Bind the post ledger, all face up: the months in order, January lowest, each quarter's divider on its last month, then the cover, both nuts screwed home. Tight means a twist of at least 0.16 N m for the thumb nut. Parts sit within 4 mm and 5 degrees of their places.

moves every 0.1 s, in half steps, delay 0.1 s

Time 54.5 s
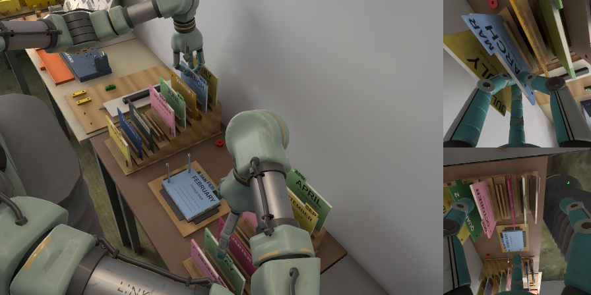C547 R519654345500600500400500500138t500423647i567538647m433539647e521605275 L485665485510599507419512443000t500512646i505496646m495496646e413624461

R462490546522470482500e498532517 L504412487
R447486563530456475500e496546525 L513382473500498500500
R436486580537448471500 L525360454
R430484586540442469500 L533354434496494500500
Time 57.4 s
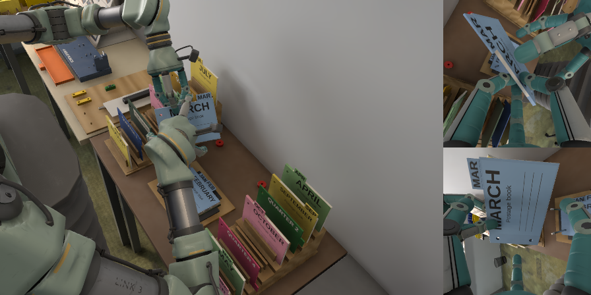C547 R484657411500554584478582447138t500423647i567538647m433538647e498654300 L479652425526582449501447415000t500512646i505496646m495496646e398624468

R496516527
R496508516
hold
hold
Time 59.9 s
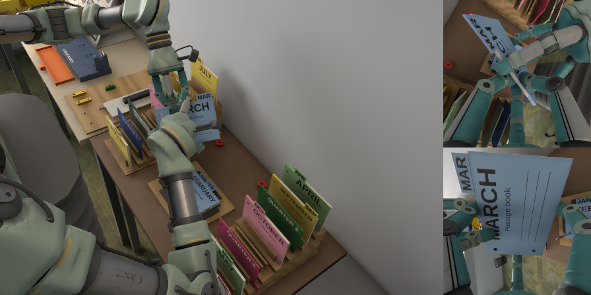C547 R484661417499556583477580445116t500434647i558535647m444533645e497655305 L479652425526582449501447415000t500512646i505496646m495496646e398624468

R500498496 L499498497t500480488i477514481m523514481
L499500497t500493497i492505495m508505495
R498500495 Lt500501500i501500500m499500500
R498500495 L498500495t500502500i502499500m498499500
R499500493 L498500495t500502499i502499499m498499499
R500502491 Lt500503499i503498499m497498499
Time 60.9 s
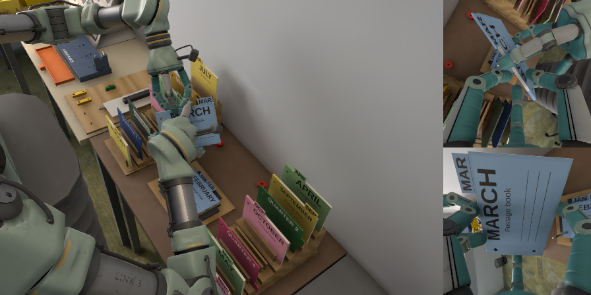C547 R484662416500557582475580445116t500434647i558535647m444533645e496655303 L479652425526582449501447415023t500523646i514491646m485491646e398624468

R515528465464544522500 L435470546521530497500e471464523
R515528465457556528500 L416482552532544498500t500498500e461464525
R517526466451562531500 L401496556539554497500e452466525
R520526465449564531500 L395508555544562497500e446472523
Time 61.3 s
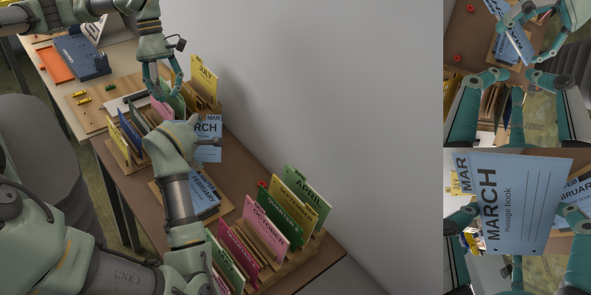C547 R487668410509571570453565440116t500434647i558535647m444533645e495657306 L470648433520587455487457411028t500522647i519489646m481489647e393619471

R521528466448564532500 L398524552547564496500e445482517
R522528464448564532500 L404540549548566497500e446500509
R522530464448566532500 L413558544548566497500
R522530464448566532500 L421572541548566497500
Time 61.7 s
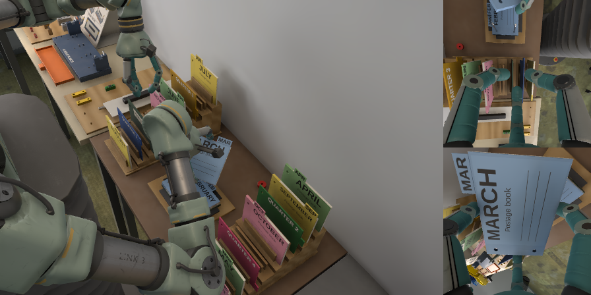C547 R490674404514589544425539447116t500434647i558535647m444533645e497654316 L454652442510596473456479413027t500522646i519489647m481489647e384615475

R521534466449564531500 L428580538547564496500
R520538472452560530500 L431584535546562498500
R514550480458552526500 L440588531539554497500e444564477
R508558488464544522500 L453586523532544498500e450568471
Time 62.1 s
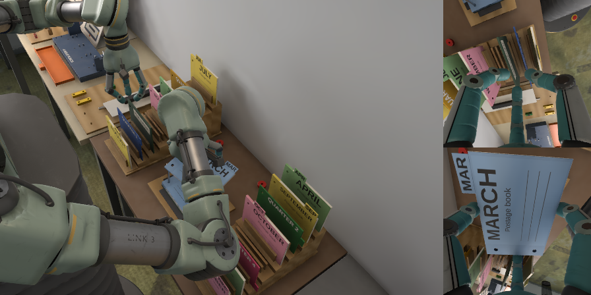C547 R493680399509598515406513468116t500434647i558535647m444533645e502645324 L443665449506600494429500430027t500522646i519489647m481489647e376621474

R501558494474532516500 L469576514521528497500
R498546499483522512500 L481560506
R498530499490512506500 L491536500
hold
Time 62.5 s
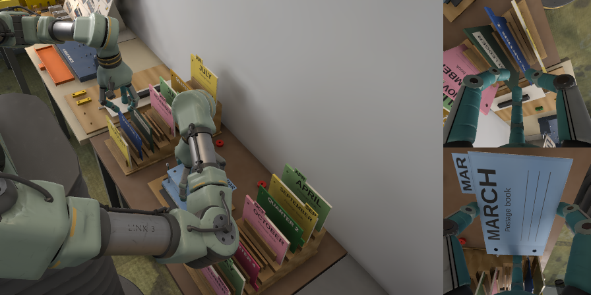C547 R494689398501600500401501484116t500434647i558535647m444533645e502643329 L438676452507600504419508442027t500522646i519489647m481489647e368630470

R499504497 L499504497502500501500
hold
hold
hold
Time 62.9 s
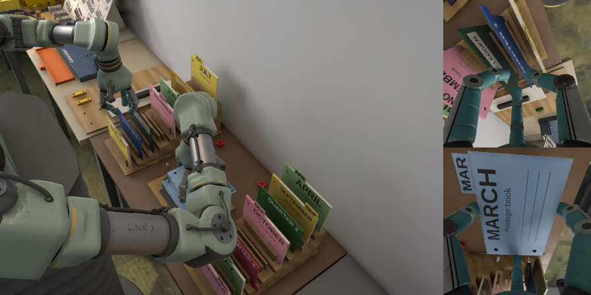C547 R494690398500600499401500486116t500434647i558535647m444533645e501644330 L438678452507600505419508443027t500522646i519489647m481489647e368632469

hold
hold
L502496496
L503496495
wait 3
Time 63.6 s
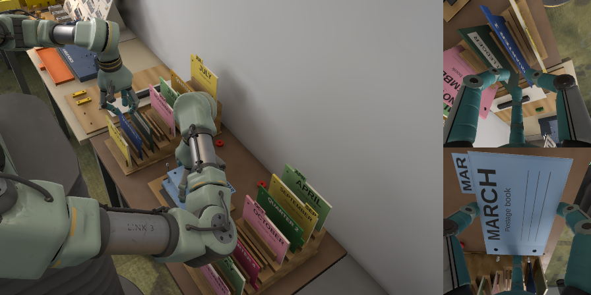C547 R494690398500600499401500485116t500434647i558535647m444533645e501644330 L438678452507600505419508443027t500522646i519489647m481489647e368632469

hold
R493496510 L499512497
R485496522 L499526497
R474496539 L499542497
R469496545 L498548499
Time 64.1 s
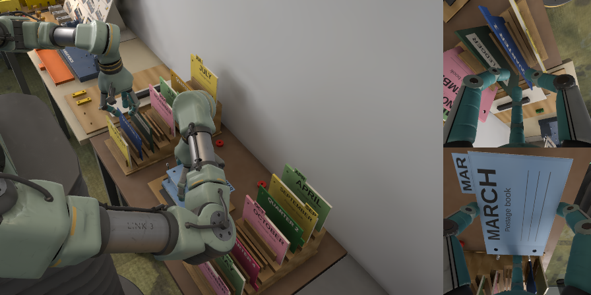C547 R493690399500600499401500485116t500434647i558535647m444533645e501644331 L438679452507600505419508443027t500522646i519489647m481489647e368632468

R469498545 L498544499
R473498536 L498536499501502498500e495532479
R482500522
R488498512 L500510496
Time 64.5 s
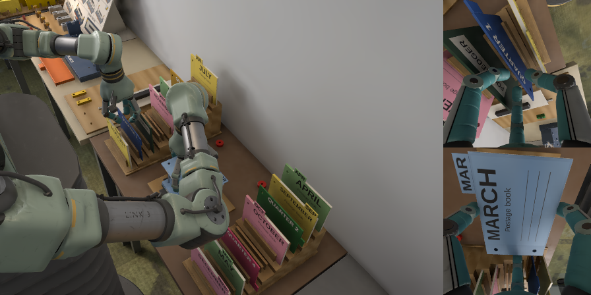C547 R489690406500600498401500486116t500434647i558535647m444533645e498643338 L438687452507600505419508443027t500522646i519489647m481489647e367637465

R495500502
R498502499
R499504497
R499504497
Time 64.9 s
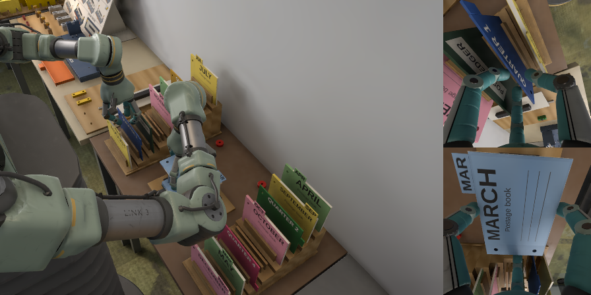C547 R487691408500600499401500486116t500434647i558535647m444533645e496643340 L438688452507600505418509443027t500522646i519489647m481489647e366639464

R498504499
hold
R499502497
hold
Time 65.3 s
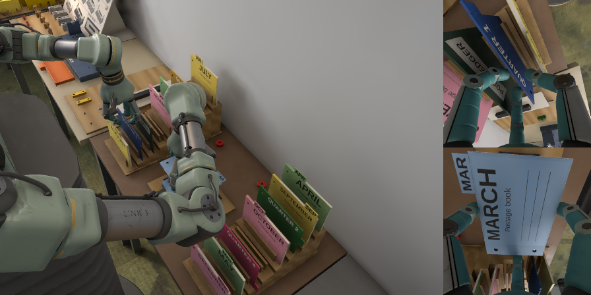C547 R487692408500600499401500486116t500434647i558535647m444533645e496644340 L438688452507600505418509443027t500522646i519489647m481489647e366639464

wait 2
R499496497
hold
R499498497 Lt500496500i496502500m504502500
R499512497e486514502 Lm504503500
R499530497e478526500 Lt500496500i496502500m504503500
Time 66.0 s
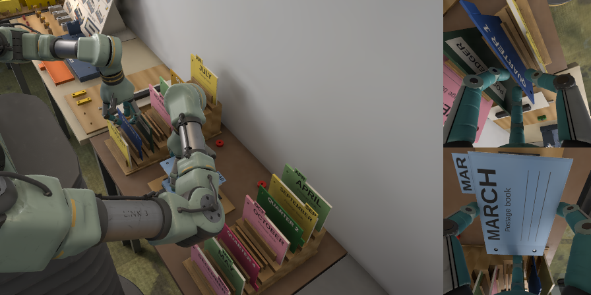C547 R487692408500600499401500486116t500434647i558535647m444533645e496644340 L438688452507600505418509443026t500521646i518490647m482489647e366639464

R499556497e466538497 Lt500496500i496502500m505503500
R497576496 Lt500496500i496502500m505503500
R500580496 Lt500496500i496503500m505503500
R500574496 Lt500496500i495503500m505503500
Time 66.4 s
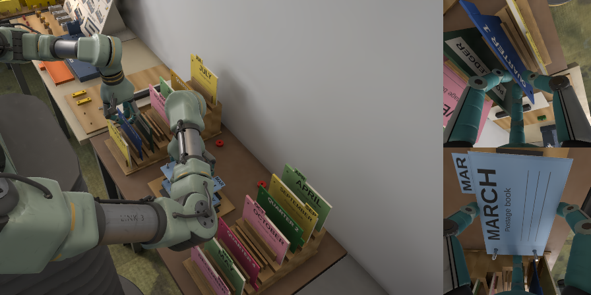C547 R487699408500600499401500486116t500434647i558535647m444533645e492649339 L438688452507600505418509443015t500516646i513492647m487493647e366639464

R500554496 Lt500496500i495503500m505503500
R499532497 Lt500496500i495503500m505503500
R499516497 Lt500501500i495503499m501501499
R499504497 Lt500499500i498501499m503502499
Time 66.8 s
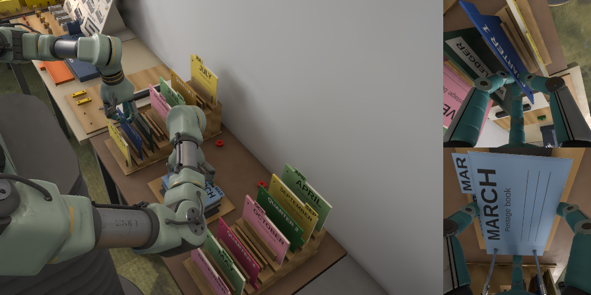C547 R487708408500600498401500485116t500434647i558535647m444533645e488653338 L438688452507600505418509443005t500512647i509495647m492495647e366639464

Lt500489494i487507491m514508490
Lt500479488i477514481m525514480
Lt500474483i470517473m531518472
Li471517474
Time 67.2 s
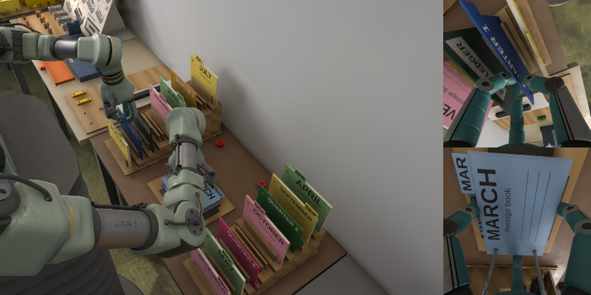C547 R487710408500600499401500485116t500434647i558535647m444533645e487653338 L438688452507600505418509443000t500510646i506496646m495497646e366639464

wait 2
R499496497t500504501i496497501m500499501
R499494497t500501500i500500501m500500501
R499490497t500499500i501501500m499501500 L499490497
R499480497t500497500i502501500m498501500 L499480497
R499454497t500496500i503501500m497502499 L500458496
